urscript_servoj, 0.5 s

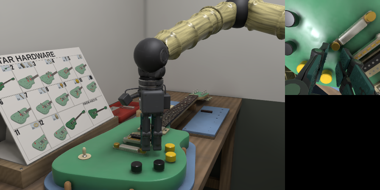R joints 108 38 67 112 -80 -75 -135, 676 -92 79, 0 0 -100, 43 -91 0, 25. Torso joints 634. Base. Camera 469 568 379, 32 -92 -24, -94 -33 0
servoj([1.8910, 0.6638, 1.1769, 1.9576, -1.4041, -1.3028, -2.3595])
rq_move(198)
set_torso([0.634])
set_base([0.000, 0.000, 0.0000])

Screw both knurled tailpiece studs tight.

servoj([1.8810, 0.6581, 1.1655, 1.9550, -1.4155, -1.2875, -2.3563])
rq_move(255)
set_base([0.000, 0.000, -0.0001])
